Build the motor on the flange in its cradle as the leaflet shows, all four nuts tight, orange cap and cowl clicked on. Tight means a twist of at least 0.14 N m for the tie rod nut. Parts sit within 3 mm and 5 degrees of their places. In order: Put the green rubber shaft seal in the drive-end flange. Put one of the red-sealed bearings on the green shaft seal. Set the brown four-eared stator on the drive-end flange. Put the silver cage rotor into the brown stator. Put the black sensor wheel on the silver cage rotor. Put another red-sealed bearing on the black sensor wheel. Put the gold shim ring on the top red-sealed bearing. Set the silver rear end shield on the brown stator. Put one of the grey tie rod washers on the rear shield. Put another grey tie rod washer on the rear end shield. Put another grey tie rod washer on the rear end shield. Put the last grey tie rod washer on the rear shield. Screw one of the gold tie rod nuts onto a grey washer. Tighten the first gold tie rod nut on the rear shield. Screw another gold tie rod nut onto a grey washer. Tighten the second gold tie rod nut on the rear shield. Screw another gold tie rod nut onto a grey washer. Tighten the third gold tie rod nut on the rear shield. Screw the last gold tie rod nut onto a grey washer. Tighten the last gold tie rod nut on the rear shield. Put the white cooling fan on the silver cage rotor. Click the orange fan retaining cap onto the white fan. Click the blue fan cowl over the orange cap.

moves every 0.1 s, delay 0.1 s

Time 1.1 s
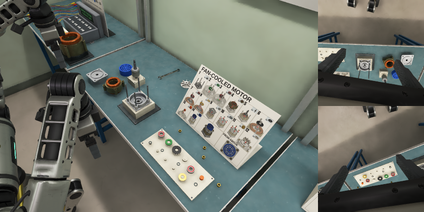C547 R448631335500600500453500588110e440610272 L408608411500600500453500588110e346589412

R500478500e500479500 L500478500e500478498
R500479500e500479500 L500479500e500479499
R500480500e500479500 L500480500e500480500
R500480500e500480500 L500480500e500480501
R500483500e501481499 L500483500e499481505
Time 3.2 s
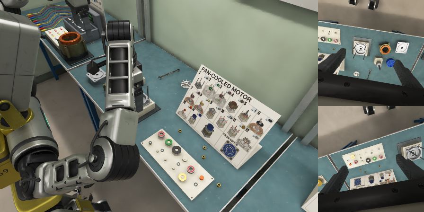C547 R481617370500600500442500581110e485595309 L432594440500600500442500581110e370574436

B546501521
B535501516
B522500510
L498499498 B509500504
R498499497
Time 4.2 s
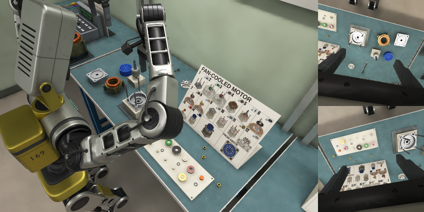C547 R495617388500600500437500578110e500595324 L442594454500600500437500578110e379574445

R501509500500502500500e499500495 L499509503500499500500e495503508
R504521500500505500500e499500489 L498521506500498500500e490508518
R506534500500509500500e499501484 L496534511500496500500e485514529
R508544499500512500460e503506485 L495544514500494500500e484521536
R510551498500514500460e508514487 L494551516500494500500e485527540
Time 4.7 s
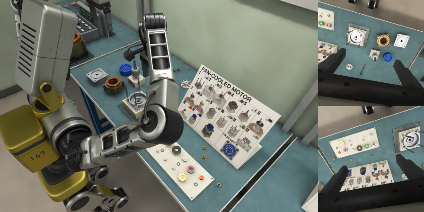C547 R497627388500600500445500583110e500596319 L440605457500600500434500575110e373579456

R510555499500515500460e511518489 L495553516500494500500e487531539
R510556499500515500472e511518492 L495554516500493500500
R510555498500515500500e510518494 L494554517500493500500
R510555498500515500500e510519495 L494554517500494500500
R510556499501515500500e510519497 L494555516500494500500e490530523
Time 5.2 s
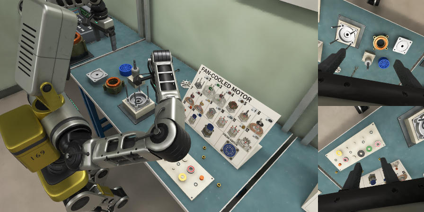C547 R502657387500600499470501595043e506606315 L438634466500600500425500566110e366593471

R511556499501515500500e509518499 L494555516500493500500
R510555498500515500500 L494554517500493500500
R510555498500515500500 L494554517500494500500e492530517
R510555498500514500500 L494554517500494500500e493533517
R509551499500513500500e509523506 L494555517500493500500e494534516
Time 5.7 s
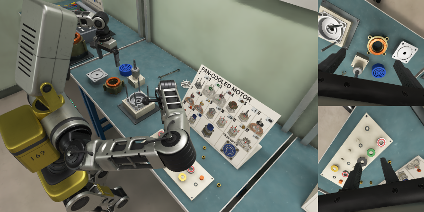C547 R508687386500600500498500600043e511616316 L434664475500600500418500557110e362609481

R508545499500512499500e509526505 L494554516500493500500e495532513
R507534499501510499500e506520503 L494551515500494499500e495530510
R505522500501506500500 L495545514500495499500e496525507
R502511500500503500500 L496533511500496500500
L498522507500497500500
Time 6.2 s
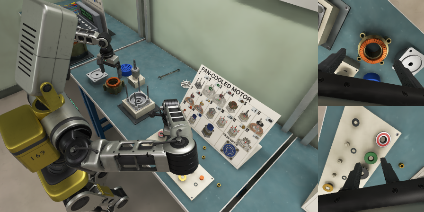C547 R511706386500600500515500599043e514625318 L431690483500600500412500547110e361623486

L499510503
hold
L500500500
hold
R500501500 L500500500
R499508500
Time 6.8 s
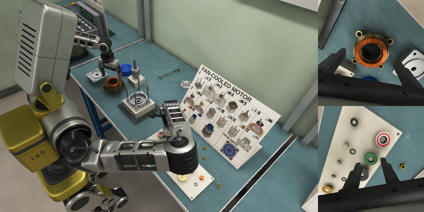C547 R511706386500600500515500599043e514625319 L431694484500600500411500546110e360625487

R499514499
R500515500
R500511500
R500506500e501506500
Re501506498
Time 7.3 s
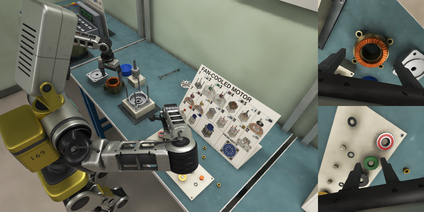C547 R511712385500600500515500599043e514628320 L431694484500600500411500546110e360625487

hold
hold
hold
R500500500500500500486
hold
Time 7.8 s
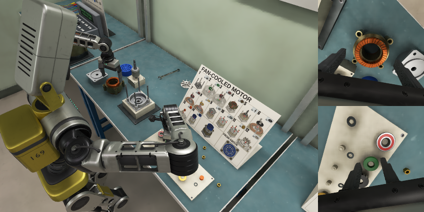C547 R511713385500600500515500599043e515629319 L431694484500600500411500546110e360624487

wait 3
R500500500500500500494
hold
hold
R500490500
R499481501
R495479506500498500500
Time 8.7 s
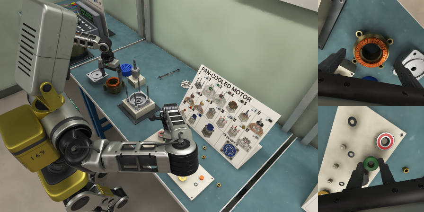C547 R511709386500600500515500599033e514627318 L431694484500600500411500546110e360624487

R491481513500495500500
R483482526500490500500
R476482537500485500500e498486538
R471483544500482500500
R470482547500482500500
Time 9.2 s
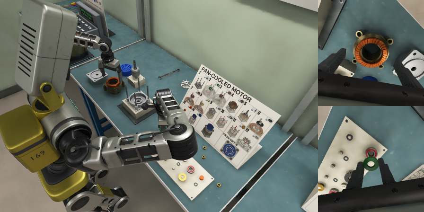C547 R501699401500600500494500600033e513621333 L431694484500600500411500546110e360625487

R469482547500482500500
R469482547501482500500
R469486547501481501500e484496547
R469490548500481501500
R468494549500481500500
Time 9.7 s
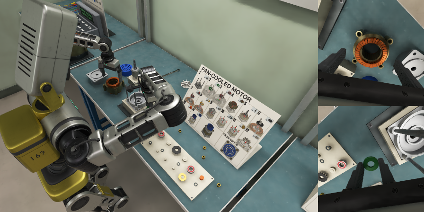C547 R484691426500600499461500592033e506619360 L431694484500600500411500546110e360624487

R468497548501482500500
R473501541501484500500
R479504533501487500500
R487510520501492500500
R494514510501496499500
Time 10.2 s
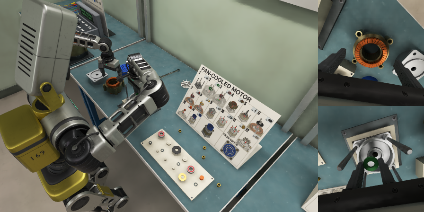C547 R471692446500600500438500578033e494624379 L431694484500600500411500546110e360624487

R499510503
R501503501500500500500
hold
hold
R500509499
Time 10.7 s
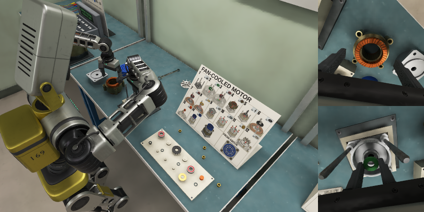C547 R471694447500600500437500578033e494626380 L431694484500600500411500546110e360624487

R499517499
R499518500
R500512500
R500506500
R500502500
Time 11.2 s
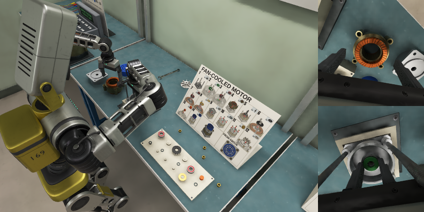C547 R471701447500600500437500578033e494629380 L431694484500600500411500546110e360624487

hold
hold
R500501500500500500515
R500501500500500500510
hold
hold
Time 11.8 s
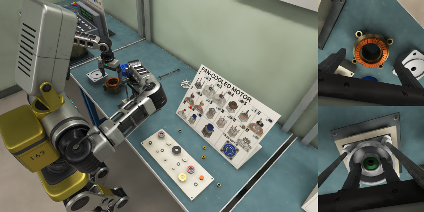C547 R471701447500600500437500578046e494630380 L431694484500600500411500546110e360625487

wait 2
R500490500
R501481499500500500497e500487496
R503475495e502483493
R507475488
R510483484
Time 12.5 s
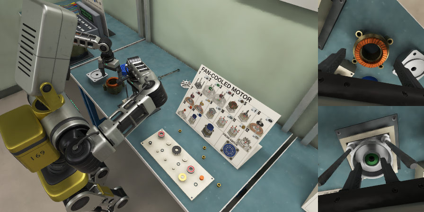C547 R472693445500600500437500578043e495623377 L431694484500600500411500546110e360625487

R507494489
R502499497500500500504
hold
R500500500
R504499493
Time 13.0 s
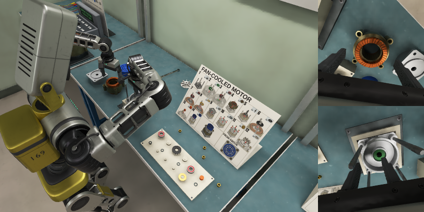C547 R474690441500600500437500578047e497622374 L431694484500600500411500546110e360625487

R509499485
R517499474
R524499463500500500503
R529502455
R530507452
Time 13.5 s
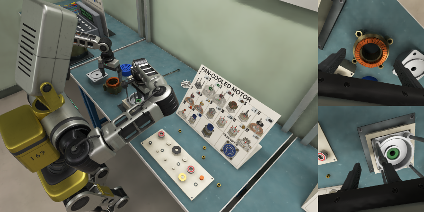C547 R482690428500600501437500578050e507621359 L431694484500600500411500546110e360625487

R529516453e518504453
R528523455e514507456
R526526458
R524525461
R519520469
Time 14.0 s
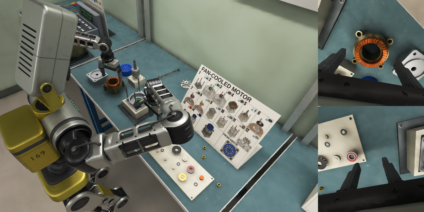C547 R497700404500600501437500578050e514626335 L431694484500600500411500546110e360625487

R513513479
R507507489
hold
hold
hold
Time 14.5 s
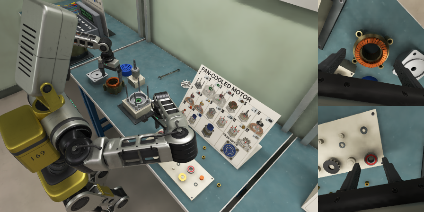C547 R502705396500600500437500578050e515628329 L431694484500600500411500546110e360625487

hold
R500508500
R500516500500499500500
R500517500
R501512500
hold
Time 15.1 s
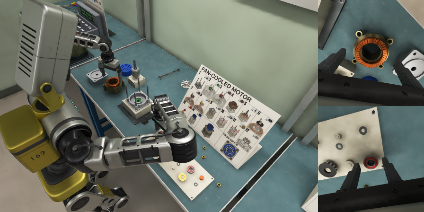C547 R502711396500600500436500577050e515631330 L431694484500600500411500546110e360625487

R500502500
hold
R499500500500500500479
hold
hold
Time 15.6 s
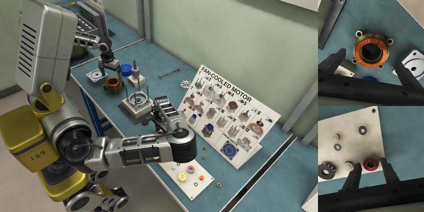C547 R502712396500600500436500577034e515631330 L431694484500600500411500546110e360625487

hold
R501500500500500500492
hold
R500500499
R499500499500500500504
R500500500
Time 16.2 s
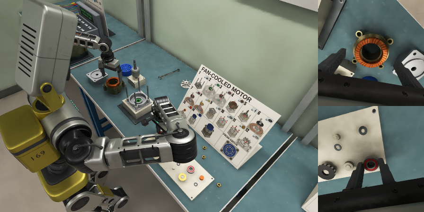C547 R502712396500600500436500577033e515631330 L431694484500600500411500546110e360625487

hold
hold
hold
R498489502
R496479506e498487503
R489472519e496482517
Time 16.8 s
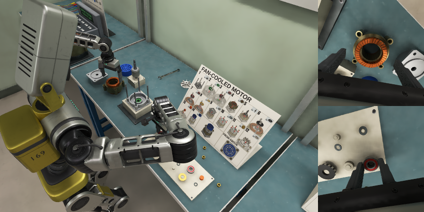C547 R502709397500600500436500577033e515629330 L431694484500600500411500546110e360625487

R481470531
R475470541
R472472545
R470477548500501500500
R469483550
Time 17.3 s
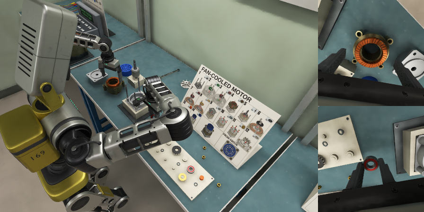C547 R490694416500600500436500577033e510622352 L431694484500600500411500546110e360625487

R468490552e475496551
R468495551
R471499545
R477503537
R486508524
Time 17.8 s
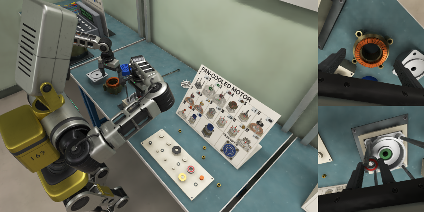C547 R474690442500600499437501578033e496623377 L431694484500600500411500546110e360625487

R494512512
R499510504
R500504501
hold
hold
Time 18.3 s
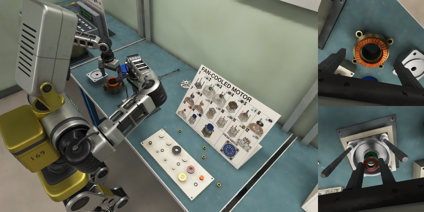C547 R471694447500600500437500578033e494625380 L431694484500600500411500546110e360625487

R500506500
R500513500
R500514500
R500512500
R500509500
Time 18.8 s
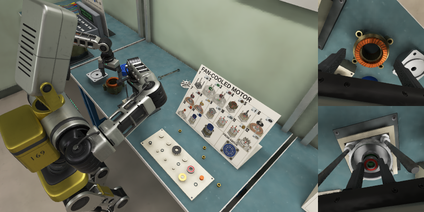C547 R471699447500600500437500578033e494628380 L431694484500600500411500546110e360625487

R500507500
R500504500
hold
hold
R500500500500500500516
hold
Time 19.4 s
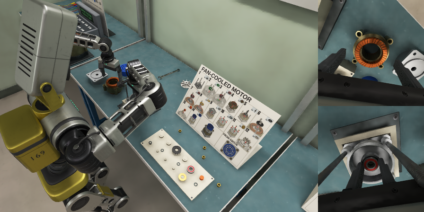C547 R471701447500600500437500578033e494629380 L431694484500600500411500546110e360625487

hold
hold
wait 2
R500491500
R500481499
R503474494
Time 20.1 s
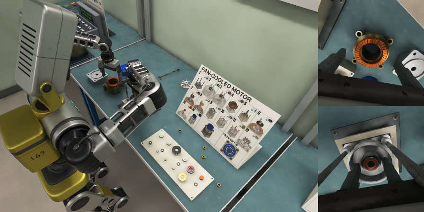C547 R471698447500600500437500578049e494627380 L431694484500600500411500546110e360625487

R508475487
R517483476e517486475
R525493465500500501503e523489466
R530499457
R531502454
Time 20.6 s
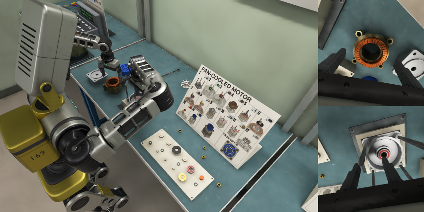C547 R479690435500600501437499578052e504621365 L431694484500600500411500546110e360625487

R532505453
R532509453
R531512454e515503452
R531514454
R531515455
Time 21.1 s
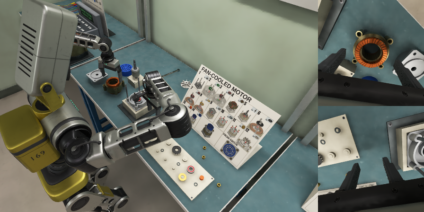C547 R496694410499600501437499578052e513623338 L431694484500600500411500546110e360625487

R531516455
R531516455
R530516455e498509455
R528515458
R525513463
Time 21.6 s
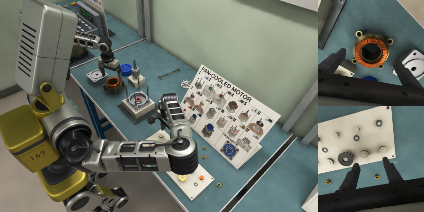C547 R512702385499600501437499578052e514629313 L431694484500600500411500546110e360625487

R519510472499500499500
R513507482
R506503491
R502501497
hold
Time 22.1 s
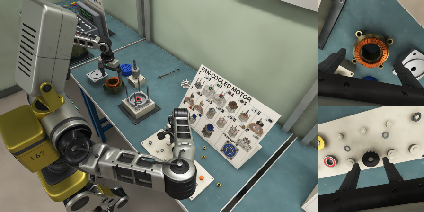C547 R519706374500600500437500578052e512632305 L431694484500600500411500546110e360625487

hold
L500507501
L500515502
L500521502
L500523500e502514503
